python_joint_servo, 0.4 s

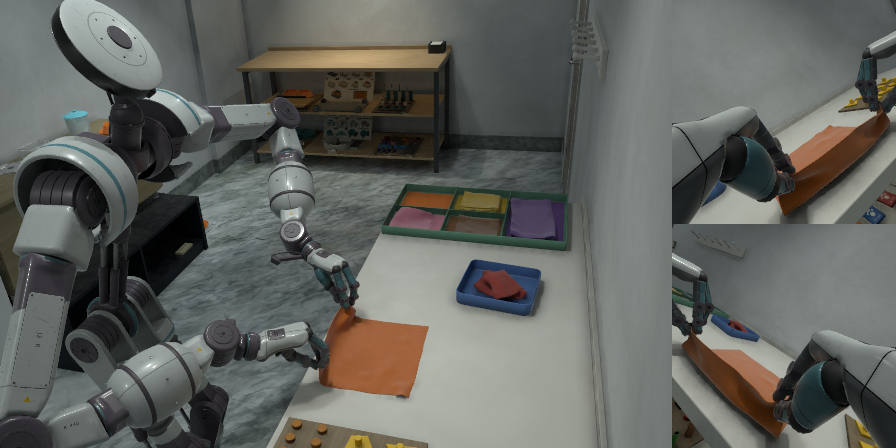R joints 14 51 -46 132 -27 -40 72, 487 -88 68, 48 28 -83, 80 25 55, 0, tips 20 44 153, 30 62 154, 6 62 153. L joints 79 68 -116 127 -51 -38 121, 509 157 70, 43 -36 -83, -74 39 -55, 0, tips 21 -48 154, 31 -64 155, 6 -61 154. Torso joints 530. Base. Camera 832 -1210 1024, -21 87 -45, 98 20 -7
right.servo_j([0.250, 0.895, -0.810, 2.306, -0.479, -0.697, 1.253])
right.gripper.move(0.000)
right.move_thumb(0.020, 0.044, 0.153)
right.move_index(0.030, 0.062, 0.154)
right.move_middle(0.006, 0.062, 0.153)
left.servo_j([1.382, 1.191, -2.033, 2.220, -0.889, -0.670, 2.118])
left.gripper.move(0.000)
left.move_thumb(0.021, -0.048, 0.154)
left.move_index(0.031, -0.064, 0.155)
left.move_middle(0.006, -0.061, 0.154)
torso.move(0.530)
base.move(0.000, 0.000, 0.000)

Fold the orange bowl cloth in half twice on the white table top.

right.servo_j([0.407, 0.940, -0.868, 2.322, -0.209, -0.770, 1.200])
right.move_thumb(0.021, 0.049, 0.152)
right.move_index(0.029, 0.057, 0.152)
right.move_middle(0.006, 0.061, 0.153)
left.servo_j([1.511, 1.188, -2.056, 2.228, -0.605, -0.574, 1.996])
left.gripper.move(0.001)
left.move_thumb(0.022, -0.063, 0.149)
left.move_index(0.029, -0.053, 0.152)
left.move_middle(0.006, -0.059, 0.153)
